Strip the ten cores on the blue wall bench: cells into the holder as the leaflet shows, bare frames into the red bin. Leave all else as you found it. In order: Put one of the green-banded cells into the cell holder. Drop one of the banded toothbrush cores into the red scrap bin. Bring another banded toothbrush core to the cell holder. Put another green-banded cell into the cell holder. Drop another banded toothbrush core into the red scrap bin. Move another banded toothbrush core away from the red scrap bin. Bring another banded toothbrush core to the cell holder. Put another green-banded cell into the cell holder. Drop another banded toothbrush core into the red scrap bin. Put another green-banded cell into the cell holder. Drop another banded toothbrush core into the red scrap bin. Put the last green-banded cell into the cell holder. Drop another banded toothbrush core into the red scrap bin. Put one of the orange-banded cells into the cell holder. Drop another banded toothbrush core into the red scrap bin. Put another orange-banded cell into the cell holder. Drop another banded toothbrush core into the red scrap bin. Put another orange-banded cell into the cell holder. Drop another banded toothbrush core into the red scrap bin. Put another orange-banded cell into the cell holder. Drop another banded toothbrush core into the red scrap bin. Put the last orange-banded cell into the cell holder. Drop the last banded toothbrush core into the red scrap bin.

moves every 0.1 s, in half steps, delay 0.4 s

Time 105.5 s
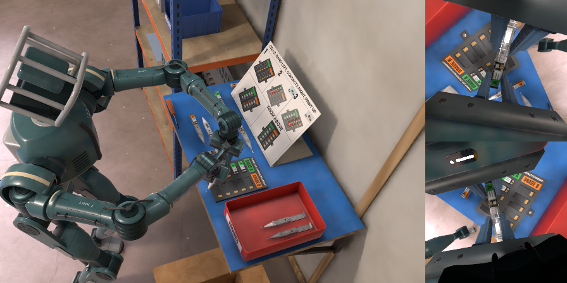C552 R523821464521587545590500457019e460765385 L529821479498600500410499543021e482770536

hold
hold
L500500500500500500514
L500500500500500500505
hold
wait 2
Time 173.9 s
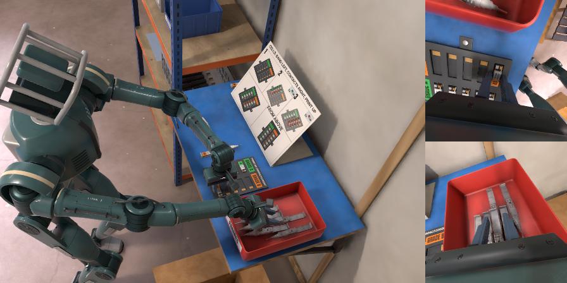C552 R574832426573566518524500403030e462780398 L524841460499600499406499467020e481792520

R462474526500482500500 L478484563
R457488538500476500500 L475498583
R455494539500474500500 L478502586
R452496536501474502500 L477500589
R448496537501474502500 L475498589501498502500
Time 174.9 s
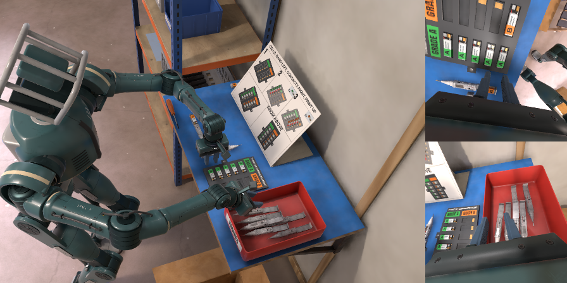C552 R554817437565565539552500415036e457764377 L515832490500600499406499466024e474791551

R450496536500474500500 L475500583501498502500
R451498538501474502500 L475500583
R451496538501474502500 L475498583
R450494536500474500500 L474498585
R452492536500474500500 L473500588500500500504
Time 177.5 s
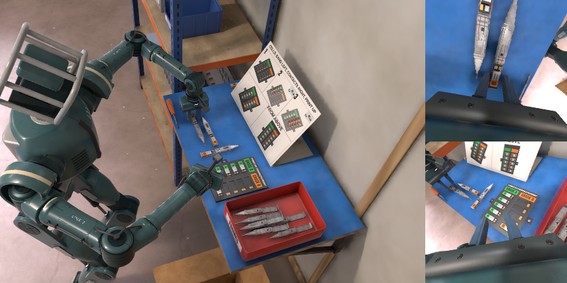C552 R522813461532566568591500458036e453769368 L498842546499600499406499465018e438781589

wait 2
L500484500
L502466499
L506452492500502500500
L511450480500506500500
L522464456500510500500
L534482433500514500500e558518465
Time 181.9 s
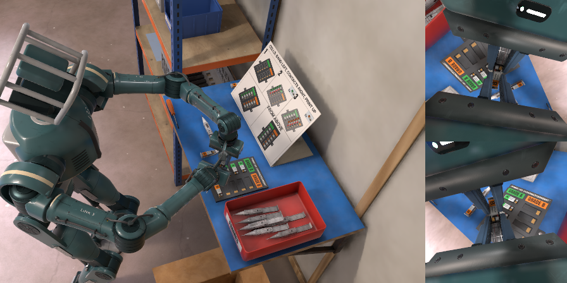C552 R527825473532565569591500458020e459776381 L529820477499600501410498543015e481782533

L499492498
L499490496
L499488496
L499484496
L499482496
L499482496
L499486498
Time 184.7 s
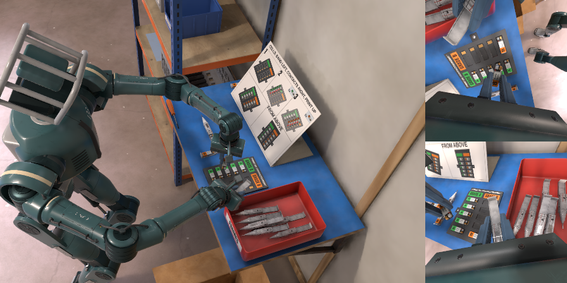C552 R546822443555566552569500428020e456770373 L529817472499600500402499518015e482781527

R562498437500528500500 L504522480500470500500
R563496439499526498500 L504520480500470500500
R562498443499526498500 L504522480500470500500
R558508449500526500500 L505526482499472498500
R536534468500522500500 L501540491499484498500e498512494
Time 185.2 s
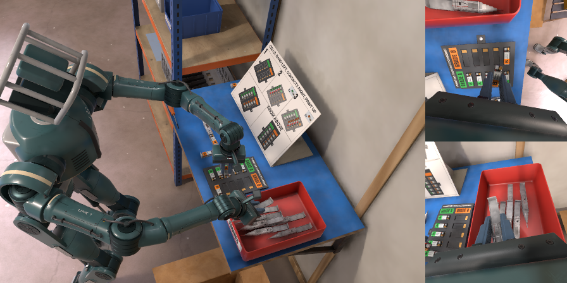C552 R563821426566566536548500412020e458772379 L531823467499600500401499489015e482784521

R516558485498516501500 L499552498e497518503
R507558496498510499500 L498548499
R504544501500506500500 L499534498
R502520501500504500500 L499516498500500500500
R501508502
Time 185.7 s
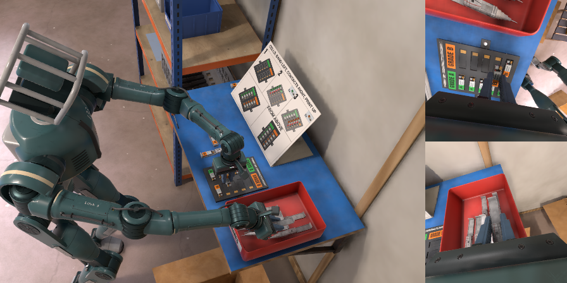C552 R575823414572565523529500404020e462777393 L531830463499600500405499468015e482786518

hold
hold
L500500500
hold
hold
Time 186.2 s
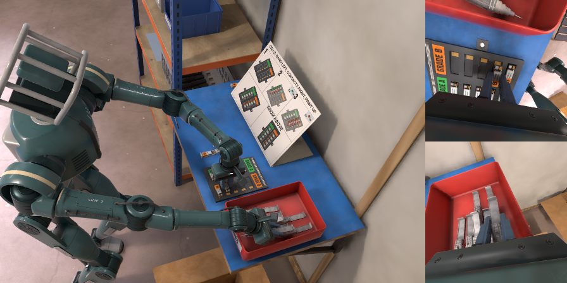C552 R577833414573565518524500403020e462784402 L531837463499600499405499468015e481789518

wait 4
R500500500500500500514
R500500500500500500510 L504500499
L506502498500498500500
R500500500 L503506497
L502508499
L500506500
hold
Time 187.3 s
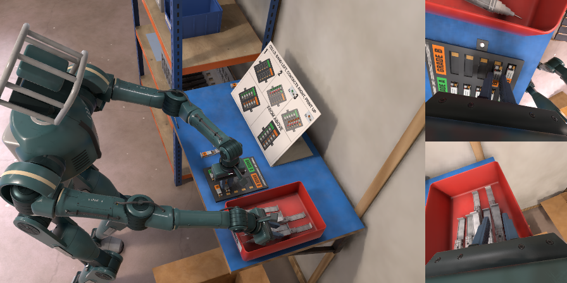C552 R577833414573565518524500403030e462784402 L531838463499600499405499468015e481789517

L500504500
L500506500
L500506500
L502504499
L502506499
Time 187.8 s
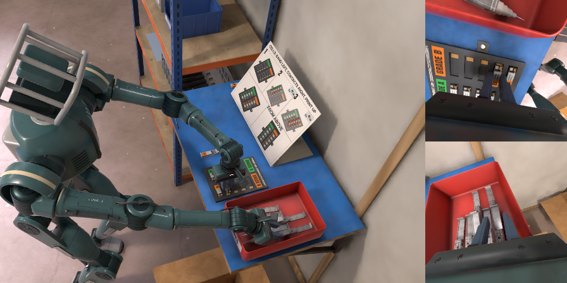C552 R577833414573566518524500403030e462784402 L532839462499600499406499467015e481790517

L500506500
L500500500
hold
hold
hold
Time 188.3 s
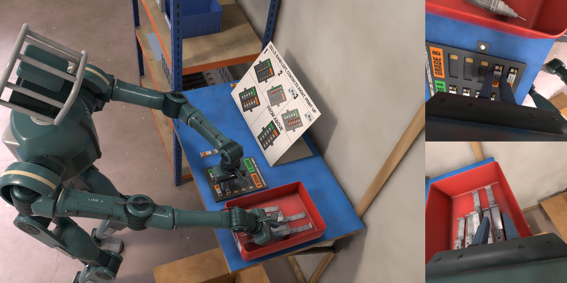C552 R577833414573565518524500403030e462784402 L532840462499600499406499467015e481790516

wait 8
L498500501
hold
L498502501
L498502501
L499502502
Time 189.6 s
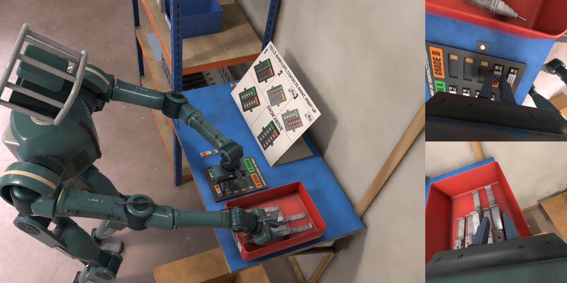C552 R577833414573566518524500403030e462784402 L532840462499600499406499467015e481790517

L501502502
L501504502
hold
L500504500
hold
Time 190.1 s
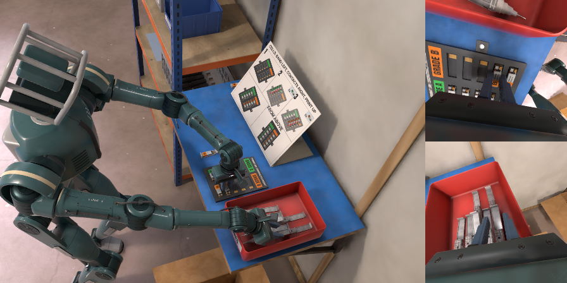C552 R577833414573566518524500403030e462784402 L532840462499600499406499467015e481790517

L499504498
L501506498
L500500500
hold
hold
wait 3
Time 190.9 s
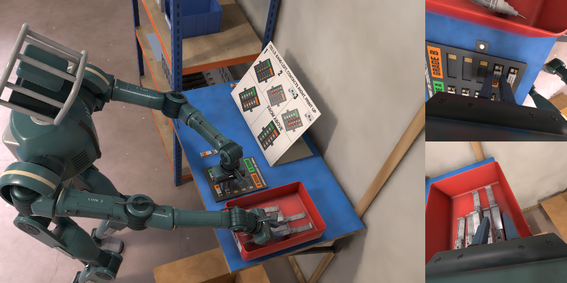C552 R577833414573566518524500403030e462784402 L532841462499600499406499467015e481791517

L501500498
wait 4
L500500500500500500515
L500500500500500500505
hold
hold
hold
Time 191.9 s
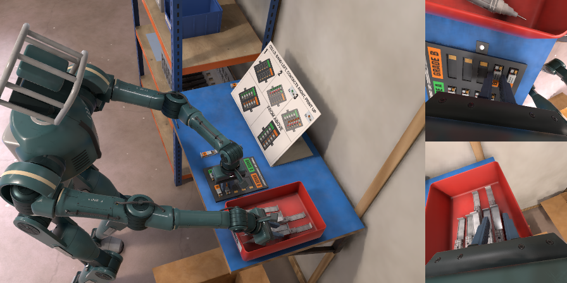C552 R577833414573566518524500403030e462784402 L532841462499600499406499467016e481791517

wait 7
R498484499 L500492500
R493466498 L500482500
R488442493 L500468500
R482434497 L499462502500498500500
R487448498 L499468509500488500500
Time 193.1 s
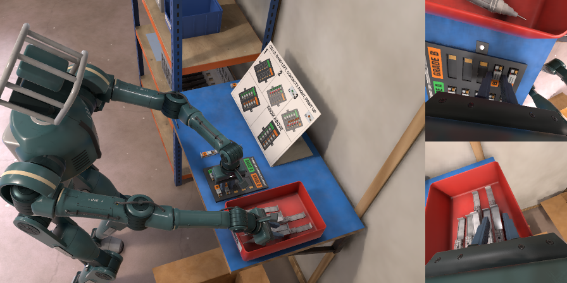C552 R577833414573566518524500403030e462783399 L532841462499600499406499467020e481790517

R491474499 L496482516500478500504
R498490501 L496494520498472501500
R500496500 L492500523501468502500
L494500527501466502497
L496498526500466500500
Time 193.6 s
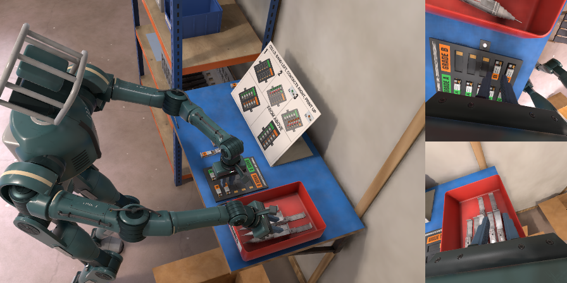C552 R573819413574565518524500403030e461771386 L532833463500600499408499461020e482788519

L495500525500466500500
L492502523500466500500
L492500523500466500500
L493498525500466500500
L493498525500466500505
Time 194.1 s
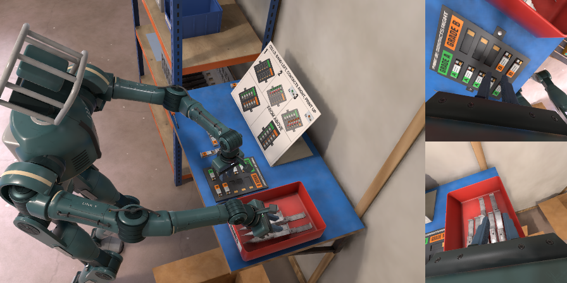C552 R573818413573566518524500403030e461771386 L530832470499600499423499436021e481790526

L493498525500466500500e496500526
L492496523500468500500
L493496525500468500500
L491498526500466500500
L492500528500466500500
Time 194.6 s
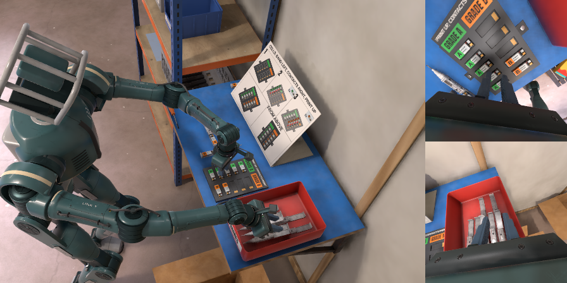C552 R573818413573566518524500403030e461771386 L528832476500600499448499415026e480792532

L493500525499466502500
L493498525499466502503
L493498525500466500500
L493498525500468500496
L493498525500468500500
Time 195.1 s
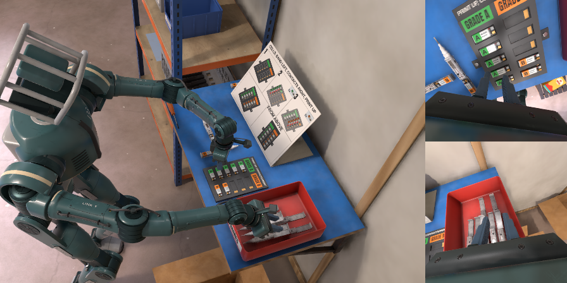C552 R573818413573566518524500403030e461771386 L526832482501600499473499404026e478793538

R498500501 L495498525500466500500
R488498510500494500500 L497500524500466500500
R479498519500490500504 L496502522500466500500e494492521
R472498525500486500500 L496500520500466500500e496490520
R467498529500484500500 L498500520500468500500
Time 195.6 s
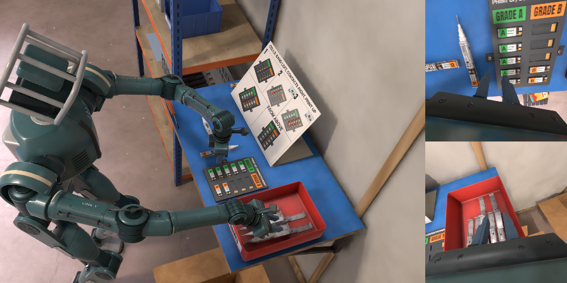C552 R573818413573566518524500403030e461771386 L524831489501600498508498400026e475795544

R466498531500482500497 L497502518501468502504
R468496531500482500500 L496500516500466500500
R468498531500484500500 L496500516500466500500
R468498531500484500500 L499502517500466500500
R468498531500482500500 L500502519500466500500e495492518
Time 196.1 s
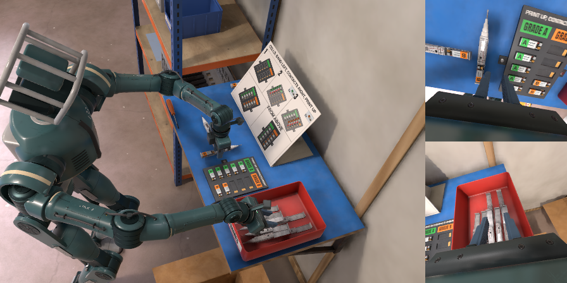C552 R567818419571565526535500406034e458768378 L523831495501600499538498408026e473795549

R468496533501482502500 L498500520500468500500e494484523
R466494533501484502505 L498500520500468500503e493490519
R467492535500482500500 L498502520500466500500
R468496533500482500500 L497502518500466500496
R468498533500484500500 L499500517500466500500
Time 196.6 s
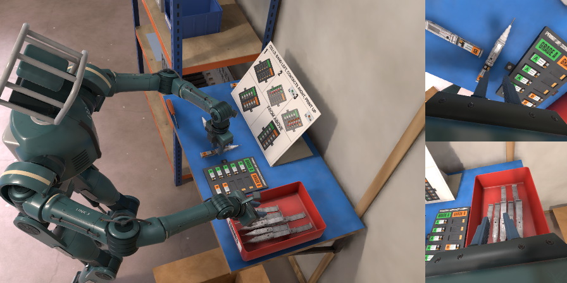C552 R558817427566565537549499413031e456767373 L522832499502600499565498424030e472794553

R466498531502484499500 L497502518500466500500
R466498531502482499500 L497502518500466500500
R466500531500482500500 L497500518500468500500
R464498532500482500503 L497500518500468500500
R463496530501484502500 L497500518500466500500
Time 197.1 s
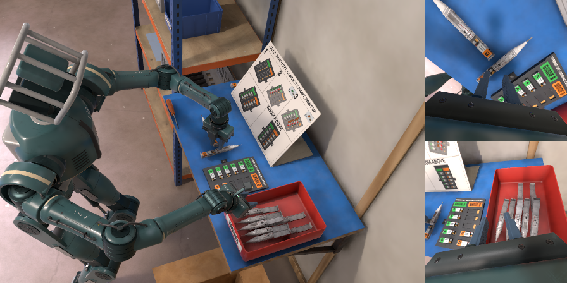C552 R549816436560565546562499421036e454766370 L522832504502600500586498448028e470795557

R465498528501484502497 L499500517500466500500
R466496527500482500500 L499500517500466500500
R465496528500482500500 L500502519500466500500
R465496529500482500500 L500502519500466500500
R468496531500484500500 L497502518500468500504e493496512
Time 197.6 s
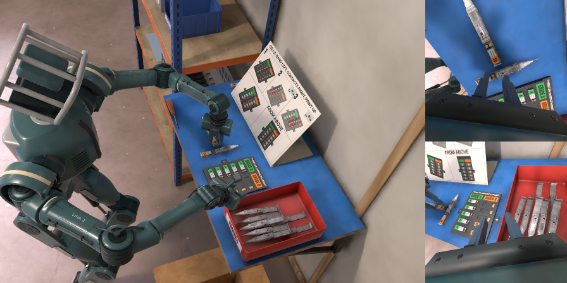C552 R540815444552565556573500432038e453768368 L521832509502600500597498477028e467796559

R466498533500484500500 L496500516500468500500
R465500536500482500505 L499500517500466500497
R464500534500482500500 L499502517500466500500
R468498531500484500500 L499504517500468500500
R475498522500488500497 L500518513500476500500
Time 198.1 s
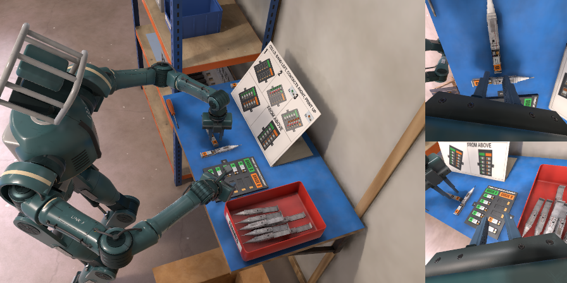C552 R531814452542565563583500444034e453769367 L521832514502600501600498509032e465796563

R486498515500492500500 L501534510500484500500
L500542506
R497500503 L499538504
L499522502
L500508500500500500500
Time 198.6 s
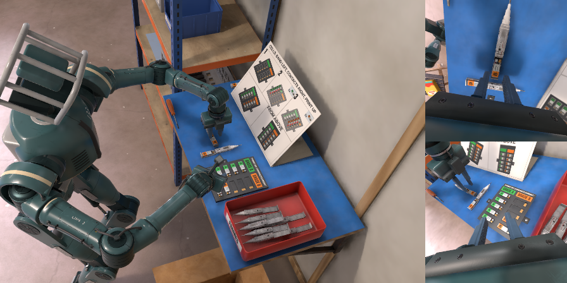C552 R523814460534565568590499456036e453770368 L521834517502600501594498534029e463797564

hold
hold
hold
hold
hold
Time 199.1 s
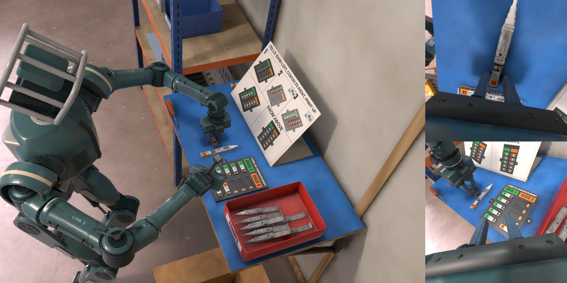C552 R522814461533565568590499457036e453770368 L521841518501600501593498537029e462799565

hold
hold
hold
L498502499
L496504495
L497504497500502500500
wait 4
L500500500500500500471
